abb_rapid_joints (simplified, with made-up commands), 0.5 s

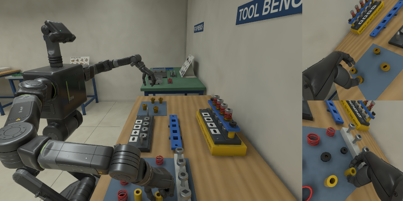R joints 72 61 -72 61 108 -57 -48, 564 -454 878, 0 0 -100, 80 61 0, 23, tips 15 28 124, 24 66 125, 6 66 125, -10 40 66, -21 39 60. L joints 86 85 -72 105 90 -64 4, 456 417 1023, 0 0 -100, -96 29 0, 45, tips 15 -17 125, 24 -77 126, 6 -77 125, -10 -40 66, -21 -39 59. Torso joints 281. Base. Camera 591 -853 1359, -9 93 -35, 100 8 -4
T_ROB_R: MoveAbsJ [72.1,61.4,-72.0,61.3,107.9,-57.5,-47.5], v10, fine, tool0;
T_ROB_R: g_MoveTo 23.4;
T_ROB_R: Set_thumb [15.1,27.6,124.0];
T_ROB_R: Set_index [23.7,66.0,125.3];
T_ROB_R: Set_middle [6.2,66.0,125.4];
T_ROB_R: Set_ring [-9.9,40.0,66.0];
T_ROB_R: Set_little [-21.4,39.1,59.6];
T_ROB_L: MoveAbsJ [85.7,84.7,-71.5,105.0,90.1,-63.8,3.7], v10, fine, tool0;
T_ROB_L: g_MoveTo 45.3;
T_ROB_L: Set_thumb [15.0,-16.7,124.5];
T_ROB_L: Set_index [23.8,-77.1,125.7];
T_ROB_L: Set_middle [6.4,-77.0,125.0];
T_ROB_L: Set_ring [-9.7,-39.9,65.8];
T_ROB_L: Set_little [-21.4,-39.5,59.1];
Set_torso [280.5];
Set_base [0.0,0.0,0.0];

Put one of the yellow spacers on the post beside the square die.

T_ROB_R: g_MoveTo 4.5;
T_ROB_R: Set_thumb [15.6,36.7,121.5];
T_ROB_R: Set_index [23.4,61.1,123.7];
T_ROB_R: Set_middle [6.3,59.1,123.0];
T_ROB_R: Set_ring [-9.8,39.9,60.7];
T_ROB_R: Set_little [-20.0,39.1,55.5];
T_ROB_L: g_MoveTo 45.6;
T_ROB_L: Set_thumb [15.1,-16.5,124.6];
T_ROB_L: Set_index [23.9,-77.3,125.7];
T_ROB_L: Set_middle [6.3,-77.2,125.0];
T_ROB_L: Set_ring [-9.7,-40.0,66.0];
T_ROB_L: Set_little [-21.4,-39.9,58.7];
Set_base [0.1,-0.2,0.0];
